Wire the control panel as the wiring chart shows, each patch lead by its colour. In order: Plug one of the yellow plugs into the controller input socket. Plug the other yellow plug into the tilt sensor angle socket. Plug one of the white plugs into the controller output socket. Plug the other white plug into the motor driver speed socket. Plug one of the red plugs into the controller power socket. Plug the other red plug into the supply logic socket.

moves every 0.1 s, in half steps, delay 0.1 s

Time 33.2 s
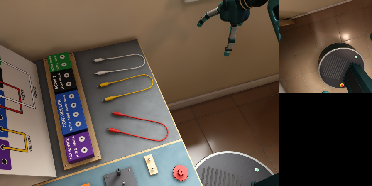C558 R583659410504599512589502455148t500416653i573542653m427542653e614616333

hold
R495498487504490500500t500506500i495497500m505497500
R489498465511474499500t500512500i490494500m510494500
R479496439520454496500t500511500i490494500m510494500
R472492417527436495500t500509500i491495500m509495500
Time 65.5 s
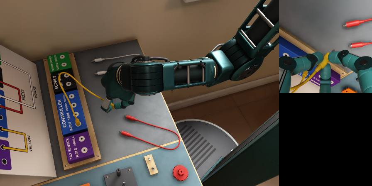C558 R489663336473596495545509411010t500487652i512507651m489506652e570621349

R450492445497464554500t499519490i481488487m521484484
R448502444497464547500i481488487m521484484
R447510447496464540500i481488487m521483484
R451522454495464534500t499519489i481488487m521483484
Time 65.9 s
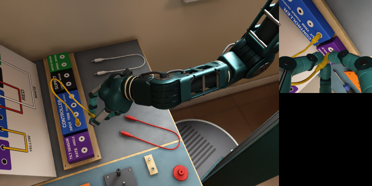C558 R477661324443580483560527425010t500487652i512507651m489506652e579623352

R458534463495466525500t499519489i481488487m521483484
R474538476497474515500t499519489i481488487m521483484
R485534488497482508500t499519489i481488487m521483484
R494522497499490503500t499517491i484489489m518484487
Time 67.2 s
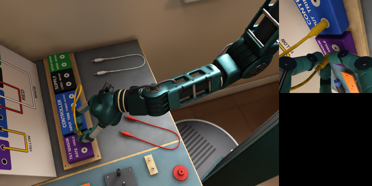C558 R470670316439571467573535441010t500487652i512507652m489506652e577622352

Rt499515492i489492493m514485490
Rt499515492i489492493m514485490
Rt499515492i489492493m514485490
Rt499515492i489492493m514485489
R500502500t499515492i489492493m514485489
R500506500t499515491i489492493m514485489
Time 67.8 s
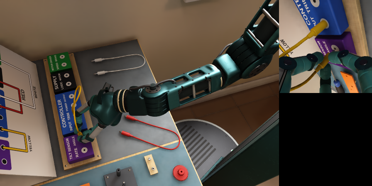C558 R470670316439572467573535441010t500487652i512507652m489506652e577622352

R500508500t499515491i489492493m514485489
R500508500t499515491i489492493m514485489
R500508500t499515492i490492493m514485489
R500508500t499515492i490492493m514485489
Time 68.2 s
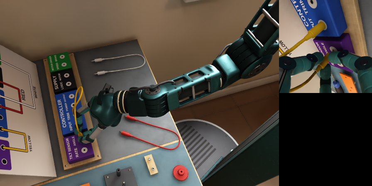C558 R470672316439572467573535441010t500487652i512507652m489506652e577622352

Rt499516492i489492493m515484489
Rt499518490i486490491m517483486
Rt499520489i484489489m519481484
Rt499521488i483488488m520481483
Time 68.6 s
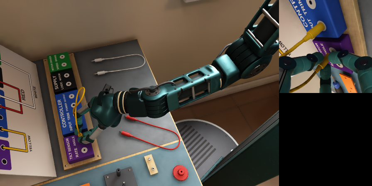C558 R470672316438571466573535441010t500487652i512507651m489506652e577622352

R501504502503500496500t499517491i486490491m517483487
R498502501509500486500t499513494i492493495m512485491
R497500499514500475500t499510495i495495497m509488494
R496500497518500466500t500508497i493496496m510494495
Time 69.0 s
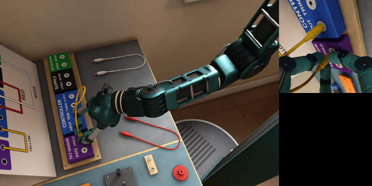C558 R469672316443576469575533442010t500487652i512507652m489506652e575622351

R496500497521500462500t500505498i496497497m507496497
R496500497519500463500
R495500496516498467500i499500500m506496497
R496502497511498478500t500504498i501501501m505497498
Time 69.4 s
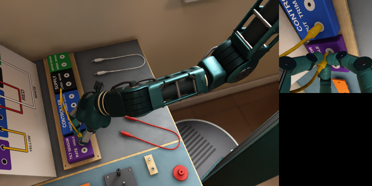C558 R469672316464591480582521446008t500487652i509505649m489507652e565620346

hold
hold
hold
Rm504497498
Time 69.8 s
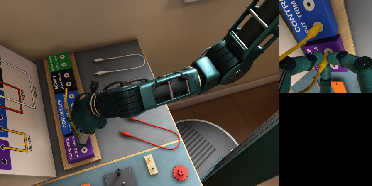C558 R469672316470594484583517447009t500487652i510506650m488507653e561619344

Ri501501501
Rt500509496i495497497m511494494
R499504503496502502500t500516492i485491490m520488487
R501506502t500523486i477487482m528484478
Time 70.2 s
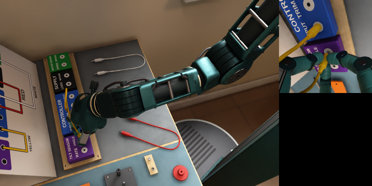C558 R469672316470594484583517447008t500487652i509505650m489506652e561619344

R501510502496500500500
R500516500i479488484
R498520501
R497520499
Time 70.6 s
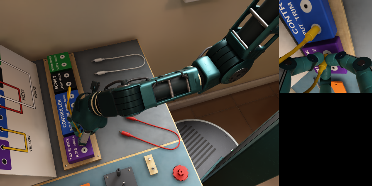C558 R469673316470594481583516447005t500488651i508504649m489506652e561619345

R497524499
R499524498
R497520499
hold
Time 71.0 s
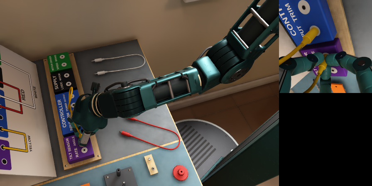C558 R469675316470593481583516447005t500488651i508504649m489506651e561619345

hold
R499510498t500517491i485492490m521488486
R500504500t500513494i490494494m517490490
R500500500t500510496i494496497m513492493
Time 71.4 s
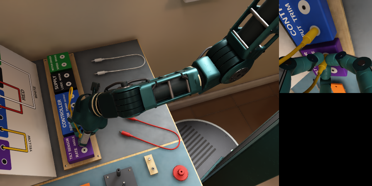C558 R469675316470593481583516447006t500488652i508504649m489506651e561619345

R502496499t500508497i496498498m510494495
Rt500507497i498499499m509495496
Rt500506497i499499499m508496496
R500498500i499500500m507496497
Rt500505498i500500501m506496497
Rm506497497
R500500500t500503499i502501501m503498498
Rt500498499i505503501m499501499
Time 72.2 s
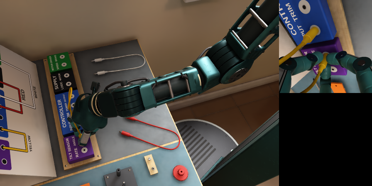C558 R469674316470594481583516447008t500486653i509505651m489507653e561619345

Rt500495500i507504502m496503500
R500498500t500495500m496503500
R503496501t500496500m496502500
R506492503t500497500m498501500
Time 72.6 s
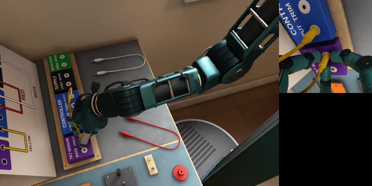C558 R469674316470594481583516447019t500482653i515509652m485509652e561619345

R514484509
R523476513499500503500t500499500
R537466519495500507500
R546458523491500514500
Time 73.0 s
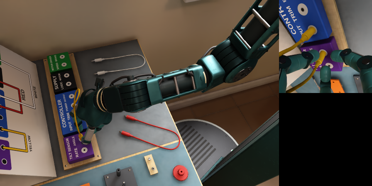C558 R473670318469593481583517446022t500480653i516509653m484509652e565620346

R544462524491500518500t500501500
R533474519491500518500
R517488511
Rt500501500
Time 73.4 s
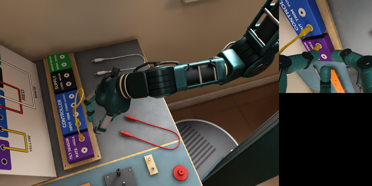C558 R481663323458587475580523445022t500481652i516509653m484509652e579623353

hold
R499502498500500500500
hold
hold
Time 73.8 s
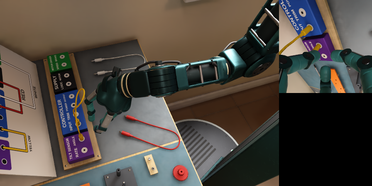C558 R481663322458587475580523445021t500481652i516509653m484509652e580623353

R502498512486516496500m501500500
R501498524470536491500
R502496538455554488500
R505494547446566488500
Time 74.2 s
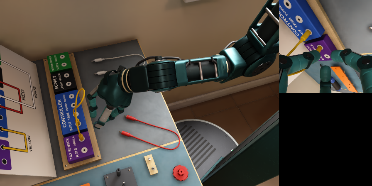C558 R481663326457585470570511430021t500481652i516509653m484509652e580623354

R506492554443574487500
R505494552445578486500
R505494552445580486500
R503496553448580487500
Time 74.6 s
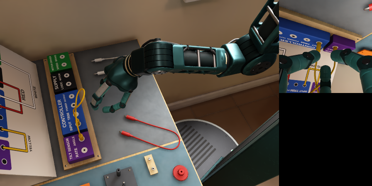C558 R482661336446575463523471407021t500481652i516509653m484509652e581623355

R503498553448580487500
R503500553450580486500
R504502554450580486500
R505504556451580485500
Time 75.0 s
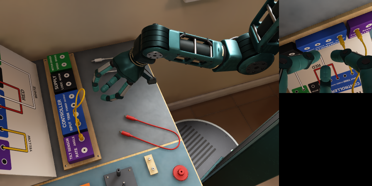C558 R482661348433568472467438429021t500481652i516509653m484509652e580623355

R505510556451582485500
R502512555453582484500
R500516556452582482500
R500516556451580480500
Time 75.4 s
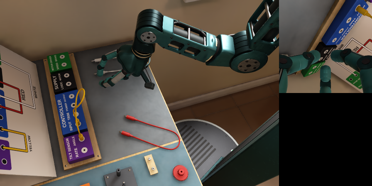C558 R483663360429569490432428485021t500481652i516509653m484509652e577623356

R500520556452580478500
R500520556454578477500
R500520556455574474500
R500518552459568474500
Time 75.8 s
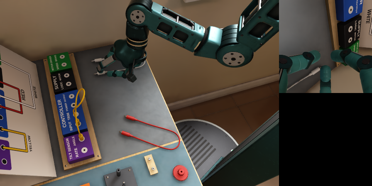C558 R483667373439579503432446549021t500481652i516509653m484509652e570621360

R502514542467556477500
R502510530475540484500
R501504515486520491500
hold
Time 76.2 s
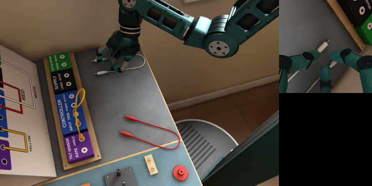C558 R484670381453588504449470581021t500481652i516509653m484509652e562619366

hold
R492508502500494496500
R481518508500490487500
R474530511498484479500
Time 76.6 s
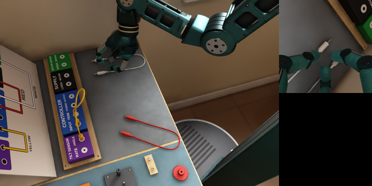C558 R483671381456590502447472580021t500481652i516509653m484509652e560618367

R472538510496480475500
R480536506495482478500
R492528502497488481500
R500524500
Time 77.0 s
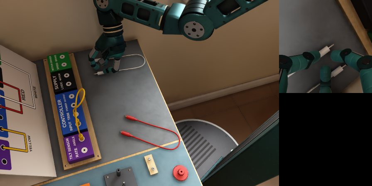C558 R479679383472596495434484573021t500481652i516509653m484509652e545611373

R503522501
R502520499500500500500
R500516500
R498510501
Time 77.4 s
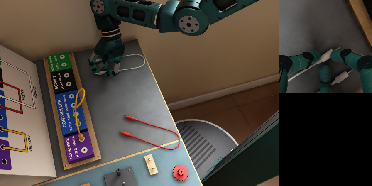C558 R479683382474596495432486572021t500481652i516509653m484509652e541608374

R500508500
hold
hold
hold
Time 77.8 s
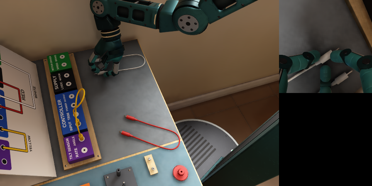C558 R479684383474596495433486572020t500481652i515509652m484509652e540608374

R501508497
R499508498
R498508496
R498508496
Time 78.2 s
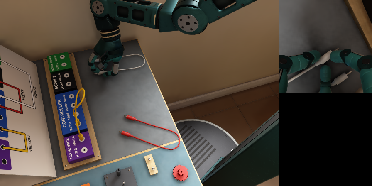C558 R478684383473596495433486572020t500481652i515509652m484509652e540608374

Ri501501502
Rt500503500i499499501m502499500
R500504500497500504500t500505500i496498500m504498500
R500506500496500509500t500505500i500500499m504498500
